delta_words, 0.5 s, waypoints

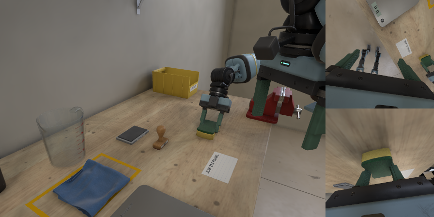R 186 380 706, -25 86 -45, 87 0 -50, 50. L 212 165 327, 0 100 0, -26 0 97, 110. Camera 403, 1 40 92, 100 -2 0

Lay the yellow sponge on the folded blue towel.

R left 1 up 26 near 1 tipaway 0 open 1 L right 0
